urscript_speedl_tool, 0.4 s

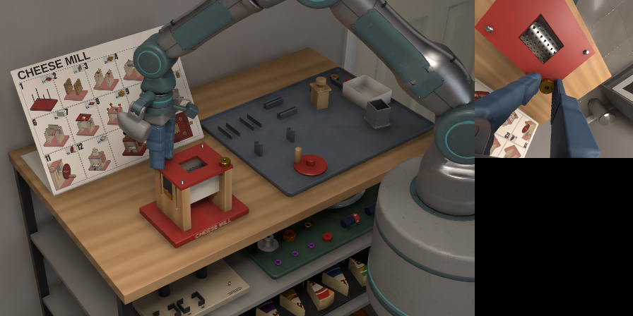R -163 1012 1367, -3 99 -10, -34 -10 -93, 24. Base. Camera 1165, 0 59 81, 100 -1 0

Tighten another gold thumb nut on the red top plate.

speedl(in_tool([-0.012, -0.003, 0.000, 0.00, -0.12, 1.07]), a=5)
rq_move(254)
set_base([0.000, 0.000, 0.000])
